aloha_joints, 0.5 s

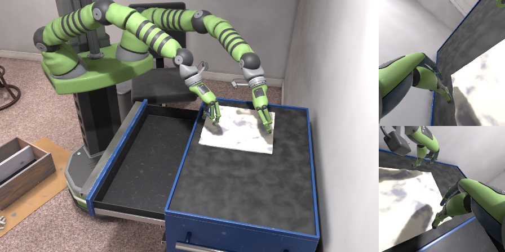R joints -41 69 -27 56 -12 29 35, 807 146 1030, 5 8 -100, 100 8 6, 27, tips 17 10 146, 15 72 144, 7 33 78. L joints 19 68 40 42 -54 29 -33, 966 305 1031, 38 21 -90, -79 58 -20, 28, tips 17 -10 146, 15 -72 144, 6 -33 79. Torso joints 540. Camera 1705 -522 1835, -67 43 -60, 54 84 0
[0.325, 1.187, 0.703, 0.733, -0.945, 0.500, -0.576, 0.24, 0.017, -0.010, 0.146, 0.015, -0.072, 0.144, 0.006, -0.033, 0.079, -0.708, 1.204, -0.464, 0.979, -0.210, 0.506, 0.618, 0.23, 0.017, 0.010, 0.146, 0.015, 0.072, 0.144, 0.007, 0.033, 0.078, 0.540]

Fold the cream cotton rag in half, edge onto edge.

[0.339, 1.179, 0.715, 0.730, -0.939, 0.593, -0.679, 0.23, 0.015, -0.009, 0.146, 0.015, -0.072, 0.144, 0.007, -0.033, 0.081, -0.859, 1.292, -0.683, 0.959, -0.152, 0.664, 1.055, 0.23, 0.015, 0.009, 0.146, 0.016, 0.072, 0.144, 0.007, 0.033, 0.080, 0.540]
